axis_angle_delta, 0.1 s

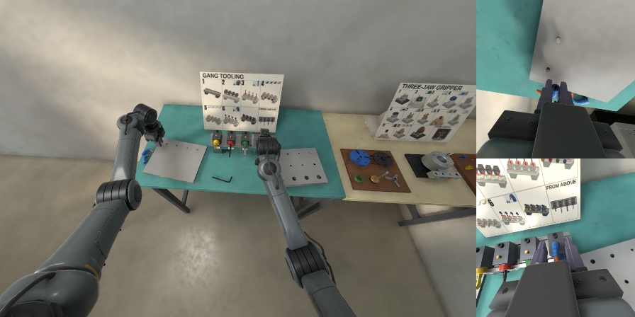R 707 33 1005, 75 15 -64, 19 -98 -1, 37. L 598 548 910, -2 16 -99, -98 -20 -1, 16. Base. Head 15 60. Camera 225 17 1590, 49 13 -86, 26 -97 0

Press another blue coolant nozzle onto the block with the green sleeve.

right position: -0.6 -0.3 2.4; rotation: -0.18 0.68 0.71 0.7; gripper: 4.2
left position: 1.2 -3.8 2.4; rotation: -0.03 -0.70 -0.72 9.8; gripper: 0.0
base: 0.0 0.0 0.0
